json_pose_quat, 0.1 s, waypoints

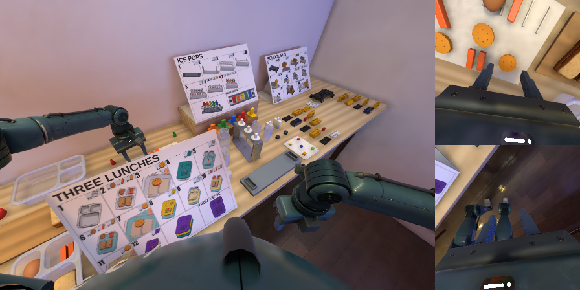R 289 -167 123, 0 0 -100, 18 -98 0, 50. L 532 393 59, 0 0 -100, -75 67 0, 58. Base. Head 6 45. Camera 110 8 579, 71 7 -70, 10 -100 0
{"right": {"position": [0.289, -0.167, 0.123], "rotation": [0.001, 0.996, 0.089, 0.000], "gripper": 0.050}, "left": {"position": [0.532, 0.393, 0.059], "rotation": [0.000, -0.408, 0.913, -0.001], "gripper": 0.058}, "base": [0.000, 0.000, 0.000], "head": [0.099, 0.779]}

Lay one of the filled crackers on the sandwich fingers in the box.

{"right": {"position": [0.290, -0.168, 0.123]}, "left": {"position": [0.530, 0.391, 0.023], "rotation": [-0.005, -0.404, 0.915, 0.000]}, "head": [0.093, 0.779]}
